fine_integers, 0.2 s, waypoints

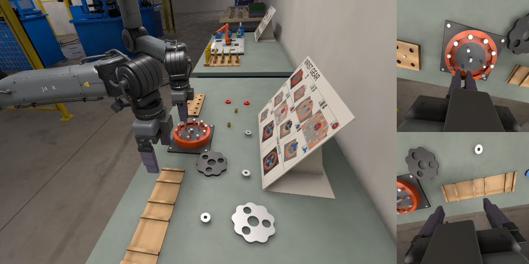R 270 -255 157, 0 0 -100, 0 -100 0, 94. L 261 19 97, 0 1 -100, 6 -100 -1, 13. Base. Camera 466 -614 506, -19 78 -59, 98 18 -7
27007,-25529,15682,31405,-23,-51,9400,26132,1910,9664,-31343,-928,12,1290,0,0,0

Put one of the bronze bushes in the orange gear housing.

27069,-25555,15714,31407,-21,-46,9400,26120,2007,6585,-31438,-919,-43,0,-7,2,-11
